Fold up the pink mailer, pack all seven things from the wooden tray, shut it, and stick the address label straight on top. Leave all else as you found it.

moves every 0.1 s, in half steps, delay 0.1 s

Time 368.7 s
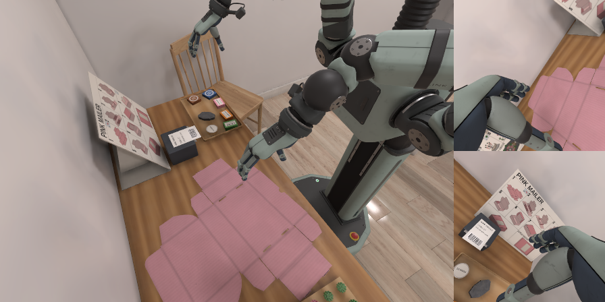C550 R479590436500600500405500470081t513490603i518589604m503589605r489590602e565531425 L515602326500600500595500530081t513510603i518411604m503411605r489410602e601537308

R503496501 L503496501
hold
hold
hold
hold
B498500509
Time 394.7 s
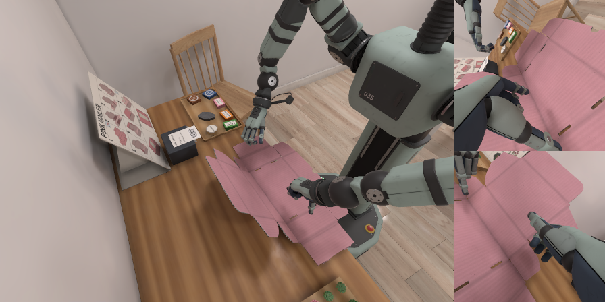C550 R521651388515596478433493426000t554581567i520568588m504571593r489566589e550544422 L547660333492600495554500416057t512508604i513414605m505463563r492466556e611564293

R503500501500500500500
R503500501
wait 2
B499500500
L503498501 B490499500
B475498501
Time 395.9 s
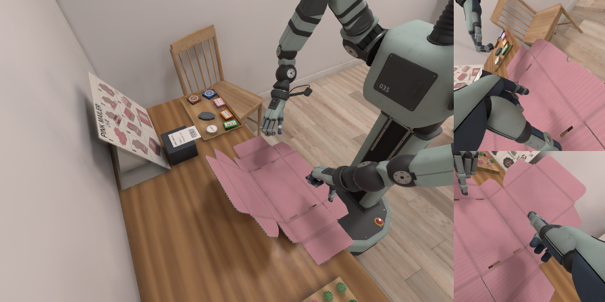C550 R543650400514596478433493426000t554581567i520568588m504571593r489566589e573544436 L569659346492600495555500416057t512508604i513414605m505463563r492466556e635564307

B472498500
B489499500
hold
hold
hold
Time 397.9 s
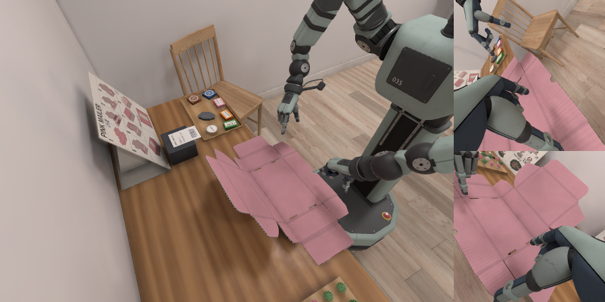C550 R550651405515596478434493426059t515491604i513587604m505537564r491534556e579544440 L576660351492600495555500416057t512508604i513414605m505463563r492466556e641564311

R517514478502494510500t498508499i499493500 L459514495501500497500
R525524464504490516500t499511494i499490495 L434524492502500495500
R527530455504486522500t500512489i500490490 L420530488504500494500
R531536449503486525500t500511488i500491487 L411532488504500494500
R535540447499486524500t500505493i501494492 L409532488505502496500
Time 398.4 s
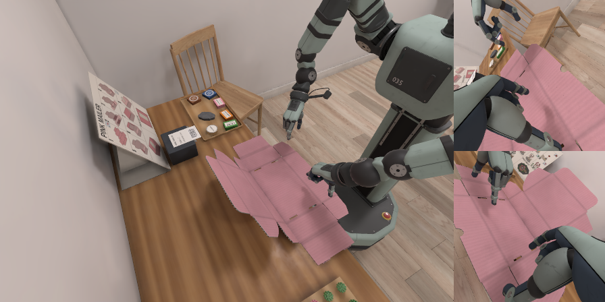C550 R555657396503598482441487420038t513505597i513574598m505537562r491534555e581549428 L561665348497600498555500416057t512508604i513414605m505463563r492466556e627574317

R537548453494486524500t500504495i500496495e474554467 L419534491503500497500
R535558465489488521500t500502500i500498500e444578490 L436536495501500497500
R532566479482492520500t500510499i501490498m500500498r500500498 L458534497501500497500
R528568489479494517500t500501499i500499499m501500500r500501500 L480536497
R523562498478496515500t500508498i501492497m500500499r500500499e424660536 L493536498
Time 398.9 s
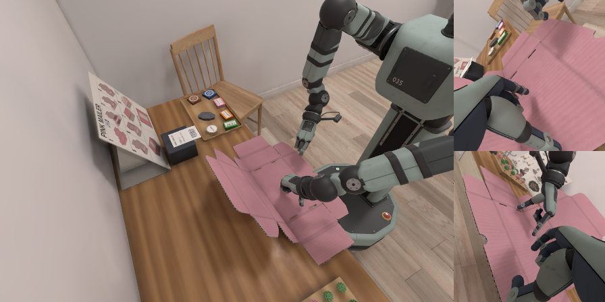C550 R563672386486595472454469417024t513514592i513564592m505537561r491534555e566574425 L544675346501600500554500416057t512508604i513414605m505463563r492466556e616590325

R519554503479496513500t500496499i500504500m500500501r500500501e440654554 L500536500
R500538500483496511500t500497500e460612557 L503528501
R470516484484498508500i499505501e475552551 L504528500i499499499
R457486472493500503500e489480532 Li499498499
R464458473506500498500e505416507 Lt500497501
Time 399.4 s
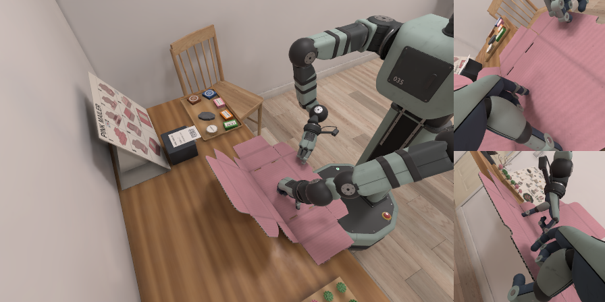C550 R562682383478588457460452422028t513512591i513567591m505537562r492534555e557595438 L543678347499600501554501416059t512511603i513415605m505463563r492466556e615594326

R474444478516498492500 L506528498t500496501i499496499
R476446482523498487500
R467452481530500484500t499502499 Lt499495502
R456462476535500484500 Li499496499
R447474469536502483500 Lt499494502
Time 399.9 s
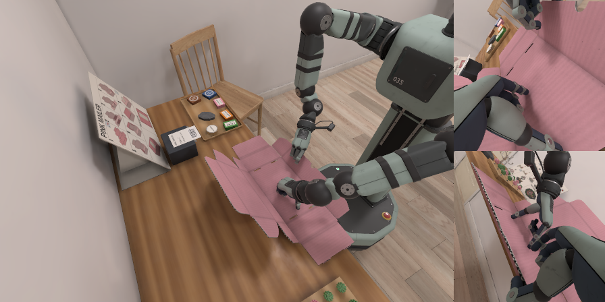C550 R553669378489597477457475413030t514509591i513567591m505537562r491534555e567564433 L542678347499600501554501416059t513510603i512413605m505463563r492466556e615594326

R441488465535502484500t498503498 Li500497499
R436500463529502486500
R437514465522502489500t498503498 Lt499493502
R448520473513500495500 Li502499500
R471512486t497503498
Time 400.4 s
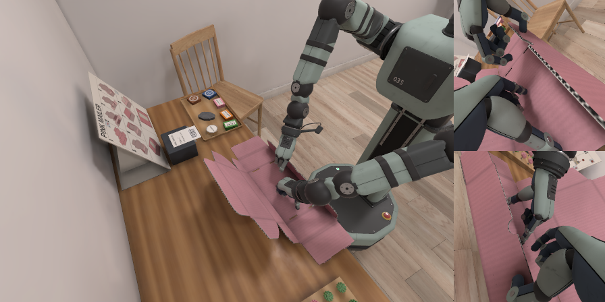C550 R540670371500600499454499411028t514511590i513567591m505537562r491534555e571565425 L542678347499600500554500416060t513510603i511412604m505463563r492466556e614594326

R499498503t497502499 Lt499493502
R530480522493500503500 Li502500500
R550470538486502503500t498497501i500503501
R551472549483510496500t500492505i500506505 Li502500500
R537478550482518488500t500486510i500509509 Lt499491503i501508503m500500499r500500499
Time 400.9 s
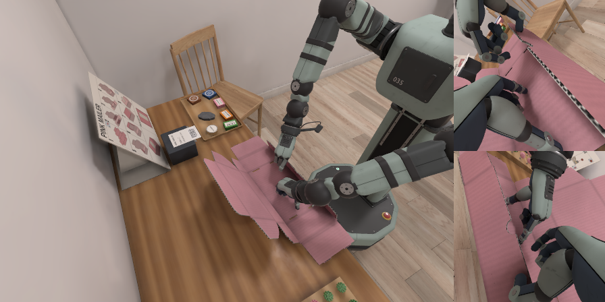C550 R546665376499600492451492413031t512510591i513570593m505537562r491534555e572558431 L542678346499600500554500416060t513510604i512411603m505463563r492466556e614593326

R516484547483522479500t499484512i500511512 Lt500488503i501513504m500500497r500500497
R502488544486522475500t500488509i500508509 Lt500491502i501510503
R494490545486522475500t503492504i500509503 Lt500488503i501512503m500500497
R488494541486522475500t501494500i500507499 Lt500489503i501509503m500500497r500500498
R481498538483524474500i500506499 Lt499491503i500505502r500500498
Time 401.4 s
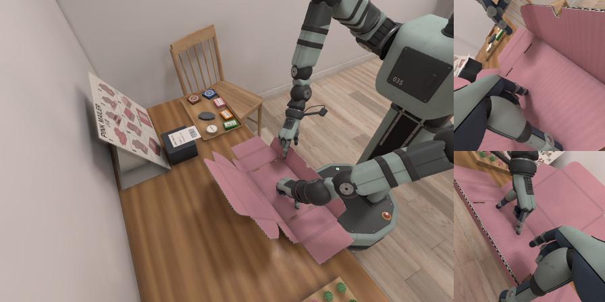C550 R548662388516595475432493427057t513492604i513586604m505537562r491534555e567556447 L542678347499600500554501416059t513511603i512415605m505463559r492466553e615594326

R475500534482524477500 Lt499492502i501503501m500500497r500500498
R471502535480522478500 Lt499494502i501503501r500500498
R467502537480522478500 Lt500494502i501502501m500500499
R467504537480522478500 Lm500500501r499500500
R468504534482520481500 Lm500500502
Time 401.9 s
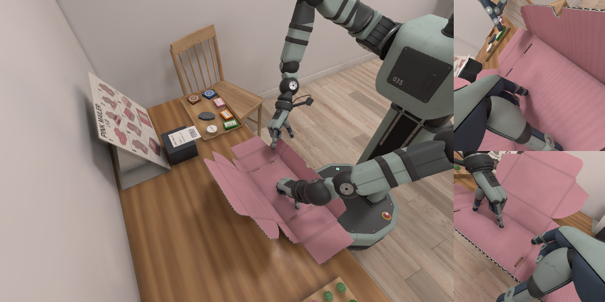C550 R542661396527585456418496443061t512490603i513589604m505537562r491534555e561563464 L542678347499600500554501416060t513511603i512414605m505463556r492466550e615594326

R471504529483518483500 Lt500495502i501502501m500500502r500500502
R478504521489514487500 Lm500500502
R488502509493508494500 Lt500496501i501501500m500500502
Lr500500501
Lt500495502i501502501r500500501
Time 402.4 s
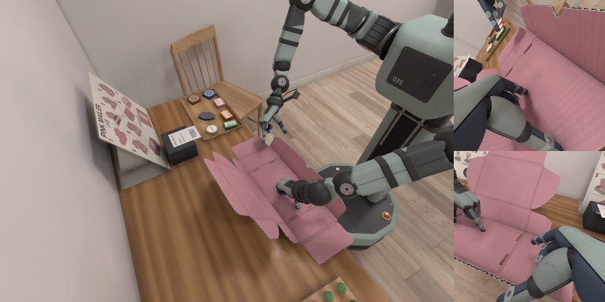C550 R536662402530576443411500454061t512490603i513589604m505537562r491534555e560568471 L542678347499600500554501416061t513512603i512414605m505463559r492466552e615594326

Lt500492502i501503501
Lt499493502i501502501m500500499
Li501503501r500500499
R499502498 Lt500494502i501504501
R501504497 Lt500493503i501505502m500500499
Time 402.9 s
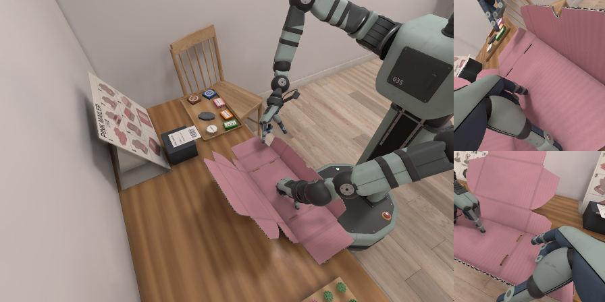C550 R536662402530576443411500454061t512490603i513589604m505537562r491534555e560568471 L542678347499600500554501416060t513510603i512413604m505463559r492466552e615594326

Lr500500499
Lt500494502i501504502m500500499
R499500498 Lt500494502i501503501
R499502498 Lt500493502i501504501m500500501
R489524494502498499500 Lt500489503i501508502
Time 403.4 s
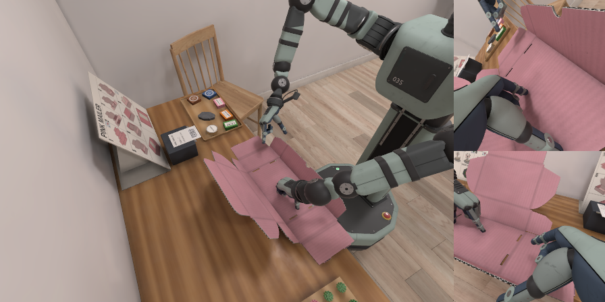C550 R536662402530576443411500454061t512490603i513589604m505537562r491534555e559568471 L542678347499600500554501416060t513511603i512414605m505463558r492466551e615594326

R479554489502494499500 Lm500500498r500499498
R463550478500494500500 Lt500490503i501505502
R453522467 Lt500492502i501503501
R449506458 Lt500493502i501502501
R452502450 Lt500494502i501501501m500500501r500500501
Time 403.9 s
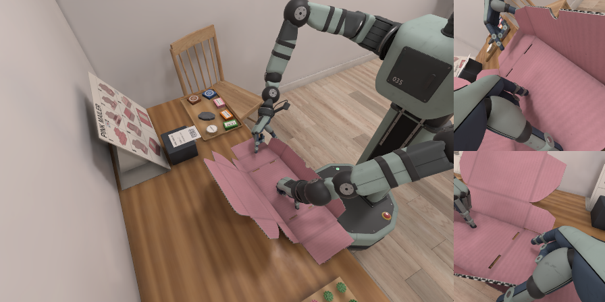C550 R526671395532576444413500451062t512489603i513589604m505537562r491534555e555578464 L542678347499600500554501416060t513511603i512414605m505463556r492465549e615594326

R468502442 Lm500500502r500501502
R486502432t501501501
R510500432t501502501 Li501503501
R529500437 Li501502501m500500501r500500501
R540498443t502503501 Lt500495502m500500501
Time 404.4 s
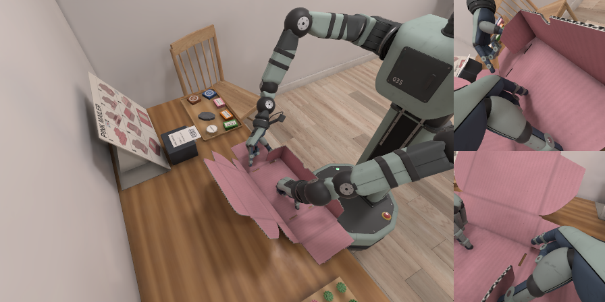C550 R526671377532576444413500450062t512489603i513589604m505537562r491534555e555581452 L542678347499600500554501416060t513511603i512414605m505463558r492466552e615594326

R542496453 Li501501501r500500501
R514498492 Li501502501m500500501
R480498536
R452500568t501499499 Lt500494502i501503501m500500501r500500501
R442502581 Lt500490503i501508502
